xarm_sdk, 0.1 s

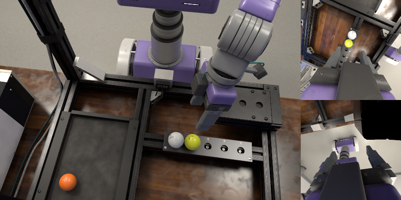R 392 -175 267, 0 0 -100, 0 -100 0, 94. L 637 128 145, 23 -17 -96, -96 -21 -19, 62. Camera 896 55 701, -45 -7 -89, -14 99 -1
right.set_servo_cartesian([392.0, -175.4, 267.5, -180.0, 0.0, 0.0])
right.set_gripper_position(850)
left.set_servo_cartesian([637.0, 128.4, 145.0, -168.8, -11.9, -79.7])
left.set_gripper_position(557)

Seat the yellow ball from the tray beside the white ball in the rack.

finish()
